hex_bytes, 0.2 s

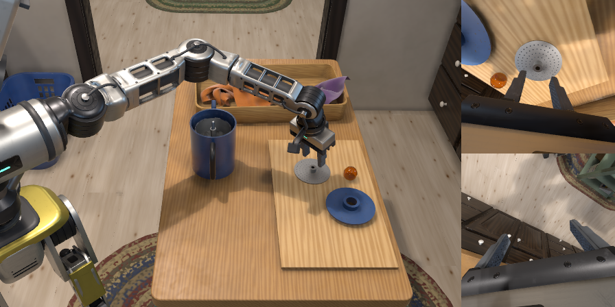R -499 649 192, 0 100 0, 74 0 67, 110. L 234 863 943, 19 97 17, -66 0 75, 43. Base. Camera 926, 1 67 74, 100 -2 0

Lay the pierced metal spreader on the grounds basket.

8008008008008008000008447F68EB8008008009B5800800800
